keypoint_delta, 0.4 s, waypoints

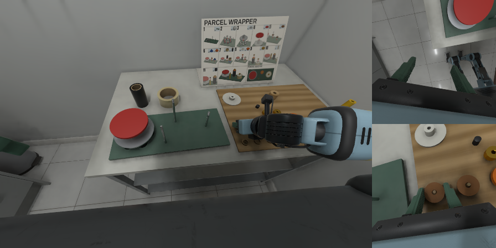R 227 417 298, -5 78 62, 100 0 9, 43. L -344 203 107, 3 99 10, 95 0 -30, 80. Base. Head -5 54. Camera 444, 0 81 58, 100 0 0

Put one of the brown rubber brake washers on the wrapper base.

R486443501505501500493501500 L500500500 B500500500
